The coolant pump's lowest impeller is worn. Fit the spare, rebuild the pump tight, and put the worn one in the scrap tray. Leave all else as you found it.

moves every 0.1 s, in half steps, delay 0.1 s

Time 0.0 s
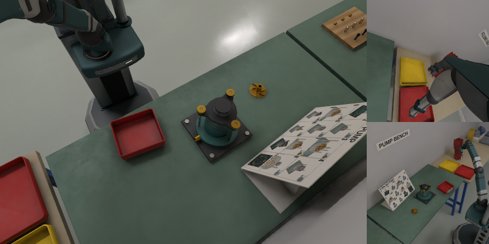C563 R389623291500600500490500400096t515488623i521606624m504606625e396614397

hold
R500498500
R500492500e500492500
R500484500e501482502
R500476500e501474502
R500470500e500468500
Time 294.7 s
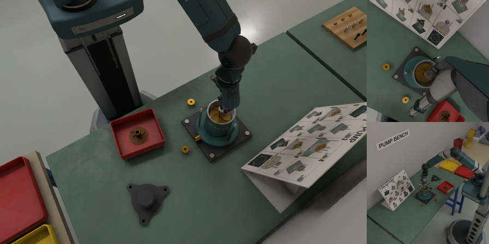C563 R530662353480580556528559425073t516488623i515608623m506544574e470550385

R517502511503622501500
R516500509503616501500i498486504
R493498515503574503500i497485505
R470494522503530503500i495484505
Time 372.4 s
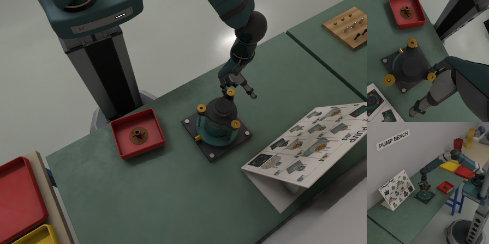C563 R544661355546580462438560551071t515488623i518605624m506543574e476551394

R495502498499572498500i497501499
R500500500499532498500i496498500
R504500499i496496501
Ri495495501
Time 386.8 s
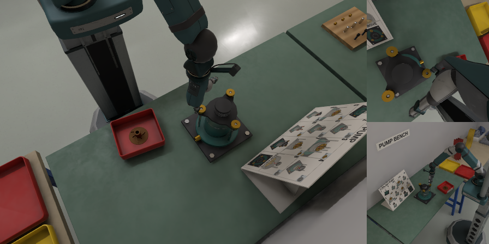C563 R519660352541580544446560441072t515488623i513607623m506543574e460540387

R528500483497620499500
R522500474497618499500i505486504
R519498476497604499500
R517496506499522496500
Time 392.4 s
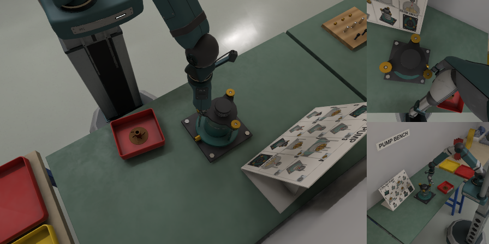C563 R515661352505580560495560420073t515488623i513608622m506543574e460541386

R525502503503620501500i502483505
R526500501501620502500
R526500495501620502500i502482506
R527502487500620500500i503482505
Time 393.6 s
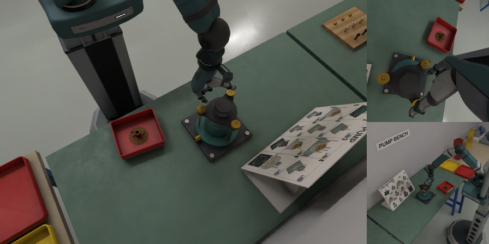C563 R526660353560580504420560495065t515488623i518593628m506543574e464540391

R499498503500496500500
R482494509500456500500i499506498
R464490513500410500500
R455488506499388498500
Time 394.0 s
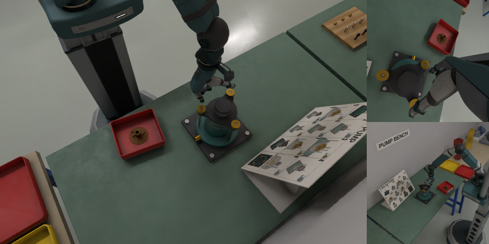C563 R525660354559580513422560484069t515488623i515601625m506543574e463539391

R454490498500382500500
R461494487500380500500
R469498480500380500500
R477498474500380500500
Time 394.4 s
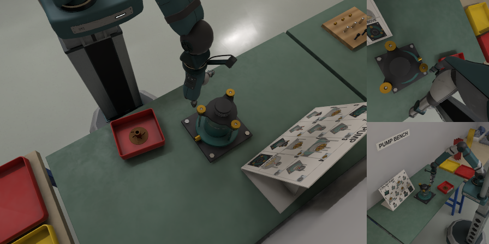C563 R514658355529580553461560430071t515488623i515606624m506543574e457537389

R485500472500382500500
R496500472500382500500
R505500473500382500500
R510500477500380500500
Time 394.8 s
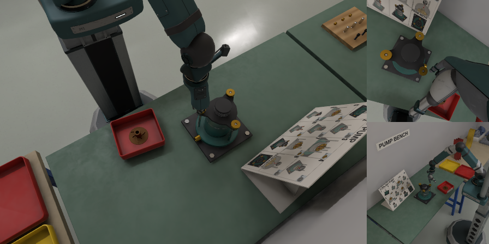C563 R509658350477580556530560426071t515488623i515606624m506543574e459540384

R511502485500380500500
R512502493500382500500
R512500498500382500500
R509500501500382500500
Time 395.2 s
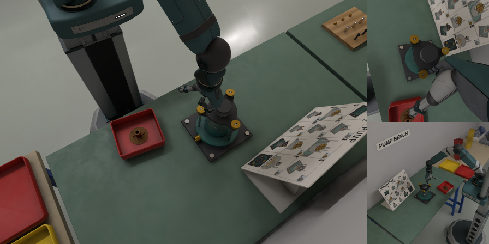C563 R510658345442580518576560477071t515488623i515606624m506543574e463544383

R504500505500382500500
R500500504500382500500
R494500502500382500500
R493500498500382500500
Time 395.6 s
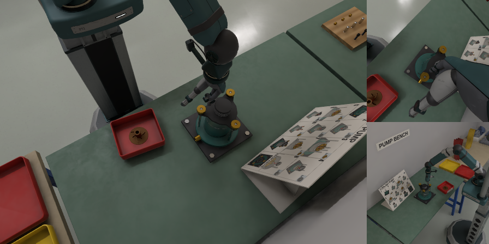C563 R512658343450580466566560544071t515488623i515606624m506543574e465544386

R493502492500380500500
R495506487500380500500
R497510482500382500500
R507512480500382500500
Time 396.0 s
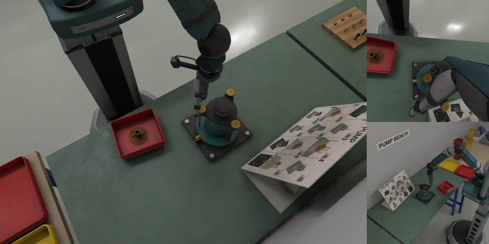C563 R512659341495580440507560579071t515488623i515606624m506543574e463541388

R518510480501388502500
R527506486500426500500
R525504493500476500500
R509502496500540500500
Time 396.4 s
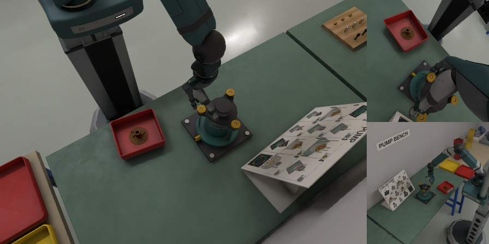C563 R517661338537580453451560563072t515488623i515607623m506543574e463542386

R494502496499592498500i499496501
R486502497497616499500i497495502
R484502502497622499500i496494502
R485502506497622499500i496494502
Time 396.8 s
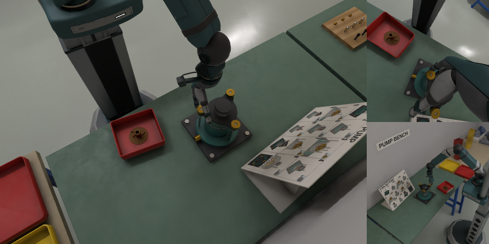C563 R514661337508580441488559579073t515488623i519609623m506543574e464544385

R486502508497624499500i496493502
R487502511497624499500i495492502
R492502512497622499500i495491502
R502500512497622499500i494491503
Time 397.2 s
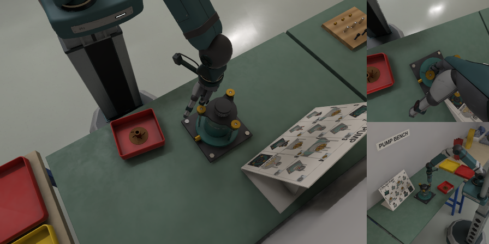C563 R509661341458580456553560559073t515488623i519609623m506543574e464545385

R514500514497624499500i494490503
R502500516497624499500i495490503
R486500518499622498500
R487498522499622498500
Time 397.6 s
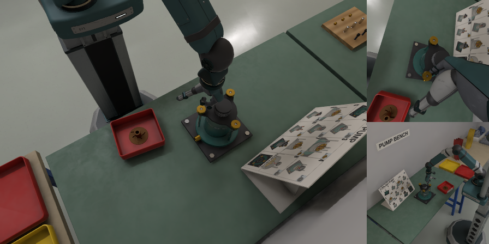C563 R509661346440580504579561495071t515488623i513604624m506543574e464545384

R495500521500622500500
R503502520503622501500i500490503
R510502520503622501500i501489504
R515500518503622501500i502489504
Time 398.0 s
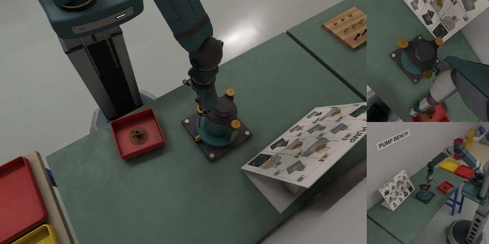C563 R511661351466580548547559435073t515488623i512608622m506543574e461542384

R519500516503622501500i502488504
R519502512503622501500i501486505
R518502513503616501500i500485505
R511502511503578501500i499483505
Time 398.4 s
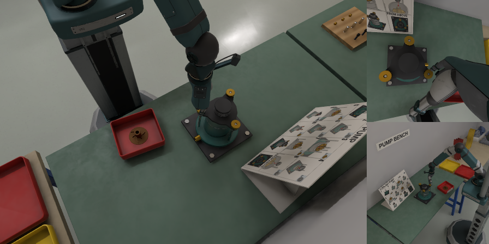C563 R517661353517580557480560423074t515488623i516611622m506543574e460540386

R505504513i498481506
R505504513501508504500i497480506
Ri497478506
Ri496477507
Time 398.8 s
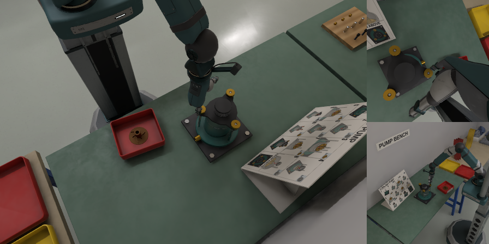C563 R519661352535580549455560434074t515488623i518612621m506543574e460540387

R499504515501496502500i496476507
R475500520501456502500i496475507
R448496526501412502500i496474507
R449486507501388502500i498475506
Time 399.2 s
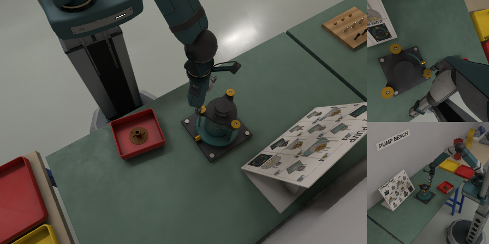C563 R517661353528580553464560428073t515488623i515609622m506543574e459539387

R469474475501382502500i501496501
R495470453501380502500i502514497
R514470448501380502500i502518496
R538478454500380500500i501515496
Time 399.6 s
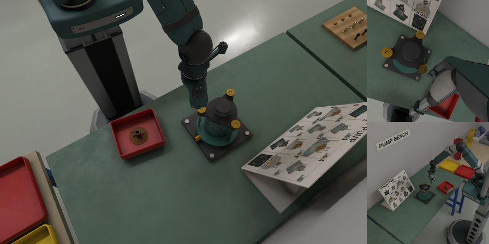C563 R508656350477580555531560426064t515488623i514591628m506543574e457539385

R558490456500380500500
R571498460500380500500
R575500465500380500500i500503499
R575500472500380500500
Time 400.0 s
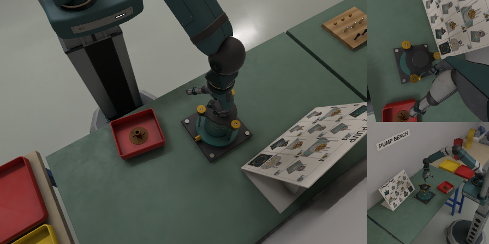C563 R518653339442580517577560478070t515488623i515603625m506543574e466549381

R571500477500382500500
R561502481500382500500
R549502482499380498500
R530500482499380498500
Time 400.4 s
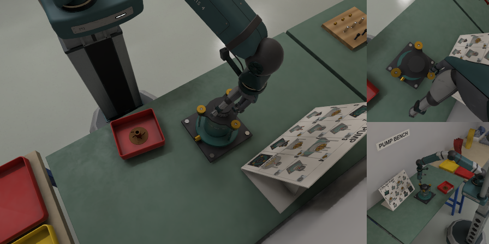C563 R533653331450580466565560546071t515488623i515605624m506543574e475561380

R514502486500380500500
R506514487500380500500
R503528486500380500500
R508536482500382500500
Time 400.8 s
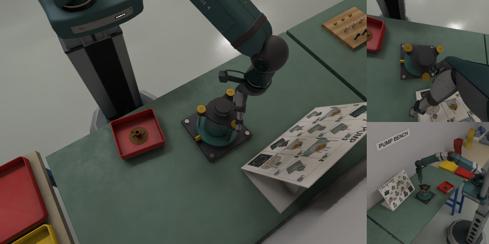C563 R540654327496580440505560580071t515488623i515605624m506543574e476561381

R515534477500386500500
R521522483500424500500
R525508493500476500500
R510502498499540498500
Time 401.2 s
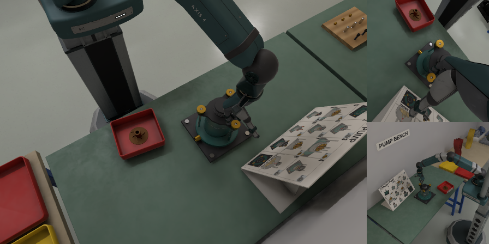C563 R544661324538580454449560562071t515488623i515606624m506543574e476564379

R494500496497592499500
R487502499497616499500i497496501
R485502501497622499500
R485500506497622499500i496495502
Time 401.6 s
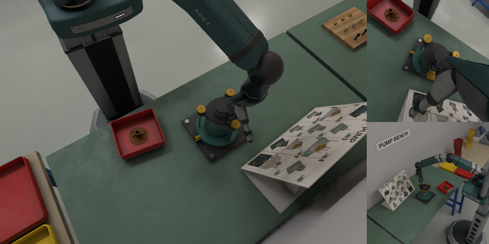C563 R542661323510580441485559579073t515488623i520609623m506543574e478568378

R486500508497624499500i494495501
R489500511497624497500i494495501
R492502514497624497500i493494502
R503502514497624499500i493493502
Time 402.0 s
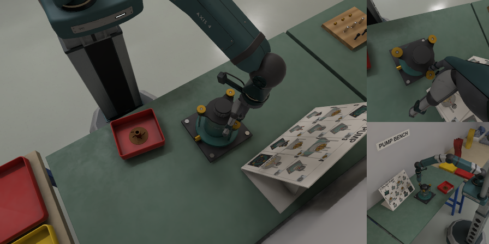C563 R536661327460580455551560561073t515488623i520609623m506543574e478569378

R514500514499624498500i493491502
R502500516499624498500i494492502
R484498521499622498500
R485496523500620500500
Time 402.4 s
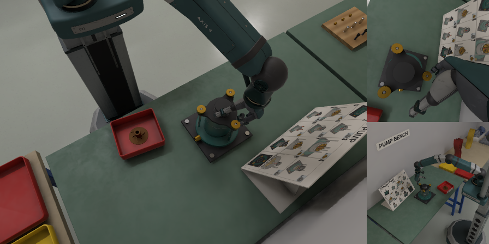C563 R537661332440580502580560497070t515488623i512604624m506543574e478570377

R497498520500622500500i500493502
R505502518501622502500i502490504
R507500519503622501500
R509500518503622501500i501489504
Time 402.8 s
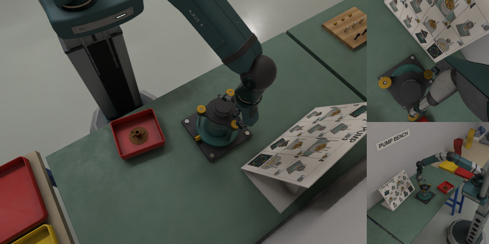C563 R538661337464580547549559436073t515488623i512609622m506543574e475564377

R513502517503622501500i500488504
R518502513503622501500
R515502511503612503500i499486505
R487500518503534503500i498485505
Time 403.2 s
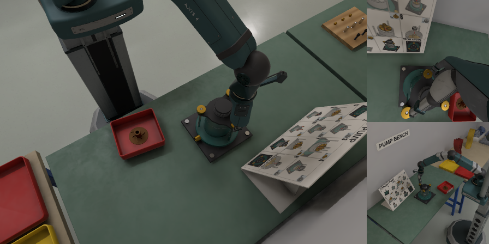C563 R543661339516580558482560422073t515488623i516610622m506543574e474560379

R457496523501446502500i499483505
R456484504501400502500
R471474479501394502500i501496501
R484480474501430502500i501508498
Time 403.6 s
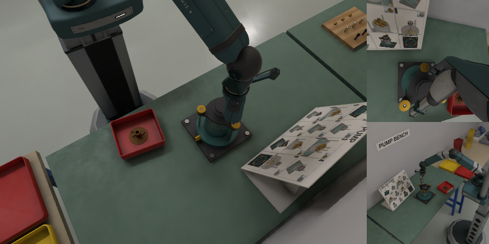C563 R537659341504580560495560420066t515488623i514595627m506543574e471556380

R494492489500472500500i501511497
R498498501
Ri500505499
R499500498500498500500
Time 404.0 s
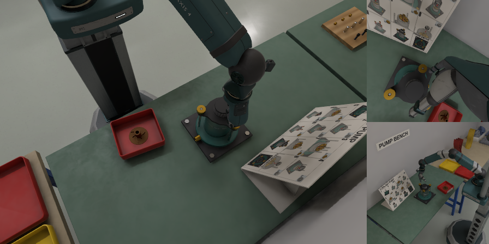C563 R535657338485580558521560423071t515488623i515604624m506543574e471557378

R501490491500464500500
R501476487501418502500
R506480493501394502500
R512492508500388500500
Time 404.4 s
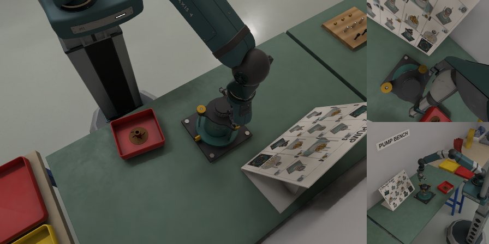C563 R534654336468580551542560432070t515488623i515604624m506543574e472559377

R516498526500388500500
R517498539500388500500
R515502552500388500500
R512502560500388500500
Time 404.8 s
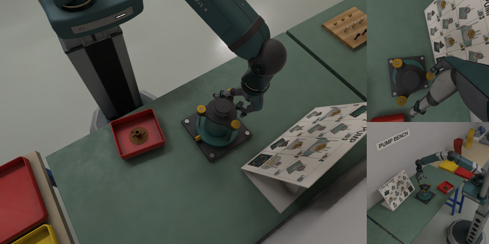C563 R536653339441580511578560485070t515488623i515604624m506543574e476561381

R507500564500390500500
R503500563500390500500
R498500556500388500500
R494500545501388502500
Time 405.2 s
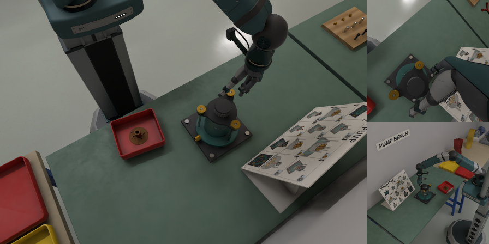C563 R538654351453580463564560548070t515488623i515604624m506543574e477555390

R492500531501388502500
R493500515500390500500
R496512500500390500500
R500526489501388502500
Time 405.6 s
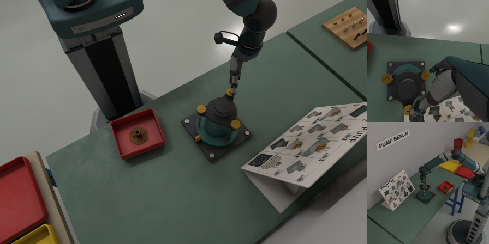C563 R539654357496580440507560579070t515488623i515604624m506543574e474548396

R511534483501388502500
R519534482500392500500
R524524491499426498500
R527510498500472500500
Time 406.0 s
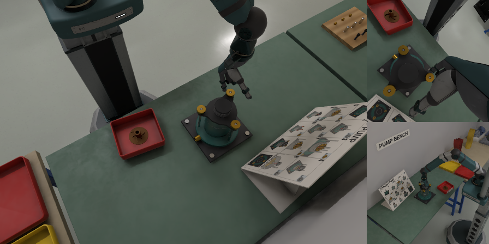C563 R542660355541580456445560559070t515488623i515604624m506543574e475549394

R515502499500534500500
R496502495499588498500
R488500496497614499500i497497501
R485500499497622499500
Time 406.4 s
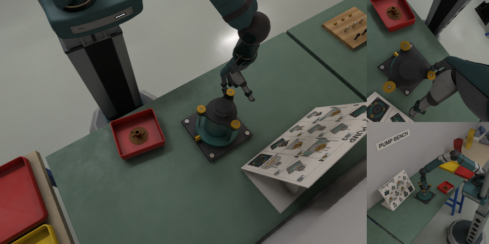C563 R543661354532581450455559567073t515488623i519608623m506543574e477552394

R484500502497622497500i496495501
R484500504497624497500i495494502
R488500507499624498500i495493502
R490500508499624498500i494492503
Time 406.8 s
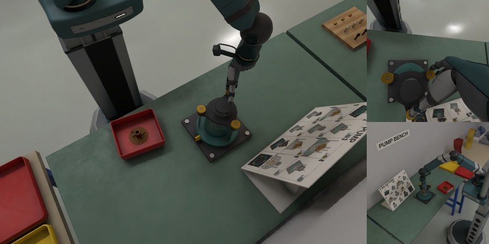C563 R537661355482580443523560577073t515488623i520610622m506543574e477553393

R499500513499624498500i494490503
R507500519499622498500i494489503
R498498518499622498500i495490503
R480498516499624498500
